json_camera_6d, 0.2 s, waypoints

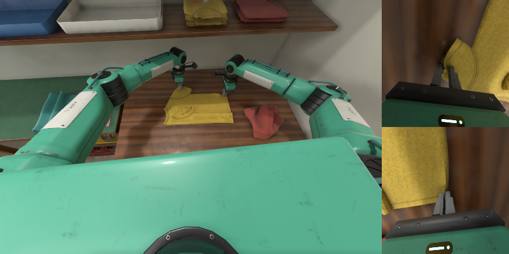R 211 -207 798, 0 44 90, -6 -89 44, 3. L -66 -256 823, 0 47 88, 6 88 -47, 16. Base. Camera 1396, 0 -45 -89
{"right": {"position": [0.211, -0.207, 0.798], "rotation": [-0.998, 0.058, -0.026, -0.064, -0.894, 0.443], "gripper": 0.003}, "left": {"position": [-0.066, -0.256, 0.823], "rotation": [0.998, -0.055, 0.027, 0.061, 0.879, -0.473], "gripper": 0.016}, "base": [0.000, 0.000, 0.000]}

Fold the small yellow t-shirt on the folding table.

{"right": {"position": [0.212, -0.205, 0.800], "rotation": [-0.998, 0.060, -0.025, -0.065, -0.893, 0.446], "gripper": 0.000}, "left": {"position": [-0.067, -0.250, 0.825], "rotation": [0.998, -0.055, 0.028, 0.062, 0.878, -0.475], "gripper": 0.011}, "base": [0.000, 0.000, 0.000]}
